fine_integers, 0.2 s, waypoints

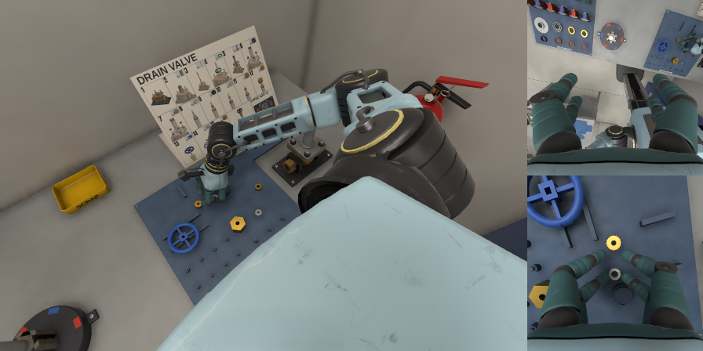R 424 -216 31, 15 31 -94, 89 -45 0, 18, tips 19 -19 130, 19 16 130, -19 17 130, -19 -17 130. L 394 240 580, 0 0 -100, 0 -100 0, 100, tips 19 58 131, 19 -58 131, -19 -58 131, -19 58 131. Base. Head -52 58. Camera 95 -55 668, 32 -42 -85, -79 -61 0
42422,-21586,3098,-24939,-15269,-4381,1825,1857,-1869,13026,1857,1576,12968,-1857,1715,12979,-1857,-1682,12988,39367,24012,58034,-31414,-16,33,9996,1856,5798,13089,1857,-5818,13086,-1857,-5818,13086,-1857,5801,13082,0,0,0,-9103,10098

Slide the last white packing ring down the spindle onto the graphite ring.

42387,-21597,2035,-24957,-15261,-4391,2548,1857,-2127,13161,1857,2088,13159,-1857,2060,13155,-1857,-2056,13145,39385,24011,58027,-31416,-9,31,9957,1856,5820,13084,1857,-5777,13076,-1857,-5778,13076,-1857,5762,13072,5,2,0,-9097,10096
